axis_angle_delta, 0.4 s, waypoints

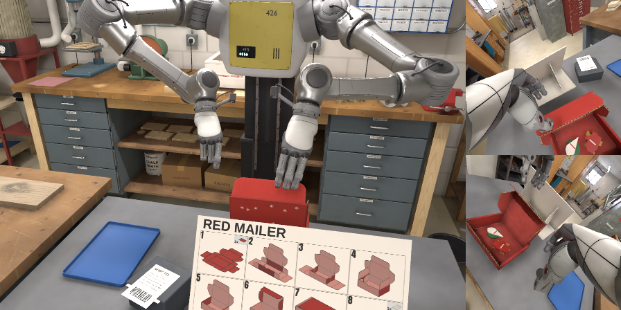R 497 -41 1066, 0 0 -100, 91 42 0, 26, tips 15 21 122, 17 80 124, 7 47 80, -11 44 72. L 611 175 1121, -7 -18 -98, -99 -7 9, 54, tips 13 -15 134, 25 -85 136, 6 -85 135, -11 -86 131. Base. Camera 1429 289 1568, -86 -26 -43, -28 96 -1

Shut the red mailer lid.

right position: 0.0 0.0 0.0; gripper: 2.6; thumb: 0.0 0.0 0.0; index: 0.0 -0.1 0.0; middle: 0.0 -0.1 0.0; ring: 0.0 0.0 0.0
left position: 1.3 -3.7 -1.7; rotation: 0.00 0.99 0.16 2.6; gripper: 5.2; thumb: 0.0 -0.1 0.0; index: 0.0 0.1 0.0; middle: 0.0 0.0 0.0; ring: 0.0 0.0 0.0
base: 0.0 0.0 0.0
